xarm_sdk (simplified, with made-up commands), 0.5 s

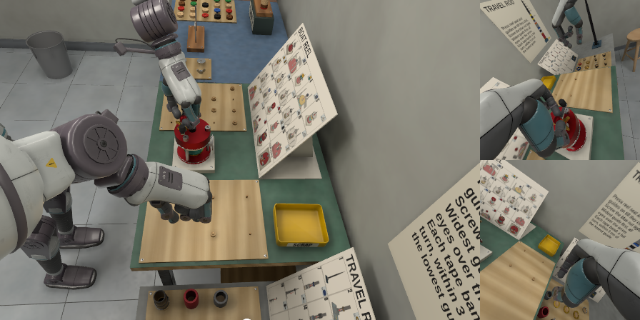R 601 -315 189, 0 0 -100, 100 -1 0, 11, tips 22 36 153, 23 80 155, 9 55 92. L 583 -6 143, 0 1 -100, -63 77 1, 4, tips 28 -40 133, 27 -74 135, 9 -54 81. Base. Camera 643 -603 728, 11 62 -78, 99 -7 8
right.set_servo_cartesian([601.0, -315.3, 188.8, 179.7, 0.1, 89.2])
right.set_gripper_position(80)
right.move_thumb(21.6, 35.7, 152.9)
right.move_index(23.1, 79.9, 154.8)
right.move_middle(8.9, 54.8, 92.5)
left.set_servo_cartesian([582.9, -6.0, 143.1, 179.6, 0.1, -140.6])
left.set_gripper_position(27)
left.move_thumb(27.6, -40.0, 132.9)
left.move_index(26.7, -74.1, 135.5)
left.move_middle(9.0, -54.3, 80.7)
base.move(0.0, 0.0, 0.0)

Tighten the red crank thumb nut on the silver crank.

right.set_servo_cartesian([601.6, -314.9, 188.8, 179.8, 0.1, 89.2])
right.set_gripper_position(81)
right.move_thumb(20.9, 35.3, 153.0)
right.move_index(23.0, 79.8, 154.8)
right.move_middle(8.8, 55.3, 92.0)
left.set_servo_cartesian([584.6, -4.6, 143.0, 179.6, -0.2, -140.3])
left.set_gripper_position(77)
left.move_thumb(26.1, -35.5, 132.9)
left.move_index(26.7, -78.8, 135.8)
left.move_middle(9.0, -54.3, 80.9)
base.move(0.1, 0.1, 0.0)
